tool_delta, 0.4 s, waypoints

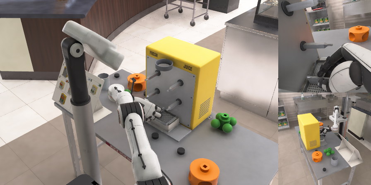R 100 1033 1327, 52 70 48, 68 0 -73, 1, tips 21 54 177, 34 76 178, 9 77 178, -15 61 79, -31 59 72. Base. Camera 1135, -1 56 83, 100 1 0

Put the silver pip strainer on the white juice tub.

R506500506499505500499t501513495i498492497m500494497r500500500l501500500 B500499500
